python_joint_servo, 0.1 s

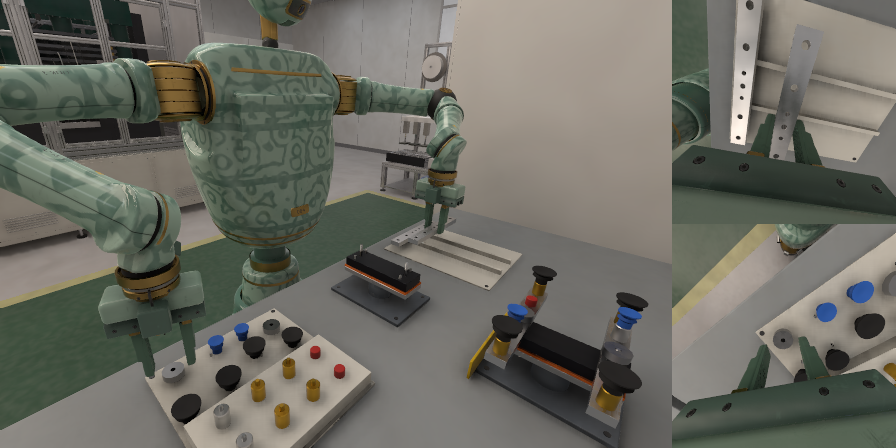R joints 102 81 -124 116 -123 76 -142, 353 -414 42, 1 0 -100, 38 93 0, 41. L joints 92 53 -107 116 105 -88 0, 408 242 68, 0 0 -100, 100 0 0, 26. Torso joints 365. Base. Camera 754 -508 393, -63 67 -38, 72 69 2
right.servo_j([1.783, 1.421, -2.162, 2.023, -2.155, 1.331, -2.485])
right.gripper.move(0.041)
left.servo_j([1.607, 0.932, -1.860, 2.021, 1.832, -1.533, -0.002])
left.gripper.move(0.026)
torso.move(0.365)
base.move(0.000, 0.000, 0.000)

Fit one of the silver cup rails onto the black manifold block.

right.servo_j([1.785, 1.423, -2.162, 2.025, -2.155, 1.334, -2.486])
left.servo_j([1.672, 0.787, -1.858, 1.981, 1.917, -1.564, 0.098])
left.gripper.move(0.000)
torso.move(0.364)
